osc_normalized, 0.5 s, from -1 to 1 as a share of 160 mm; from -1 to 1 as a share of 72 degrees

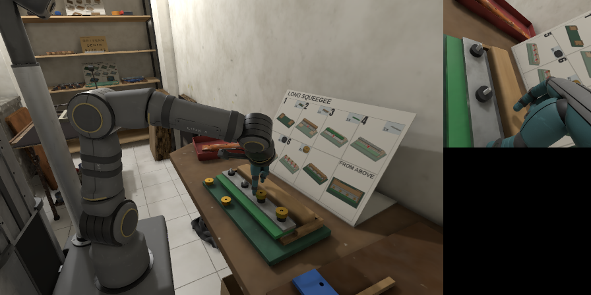R 444 -12 928, -1 0 -100, 64 77 -1, 36, tips 18 3 104, 13 66 105, 6 37 63. Base. Camera 204 -505 1280, 25 88 -40, 96 -29 -5

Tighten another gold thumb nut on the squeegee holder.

[-0.026, -0.196, 0.001, -0.001, -0.002, -0.001, 0.41, -0.029, 0.032, -0.003, 0.000, 0.000, 0.000, 0.000, 0.000, 0.000, 0.000, 0.000, 0.000]
